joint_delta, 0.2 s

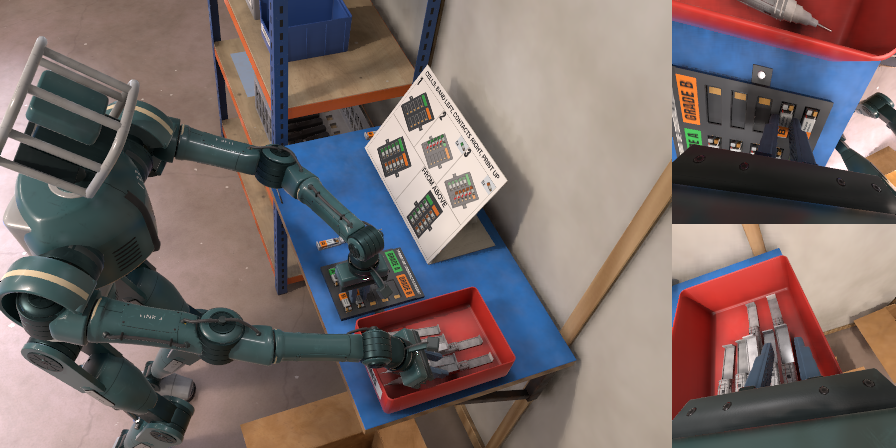R joints 81 -3 -99 13 -73 32 -14, 786 -64 57, 69 30 -66, 41 -91 0, 30. L joints 74 12 -71 56 68 -94 -20, 587 93 24, 0 1 -100, -87 -50 0, 15. Torso joints 371. Base. Camera 614 -767 1378, -7 61 -79, 98 18 6

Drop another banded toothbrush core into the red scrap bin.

L500500500500500500500515 B500500500
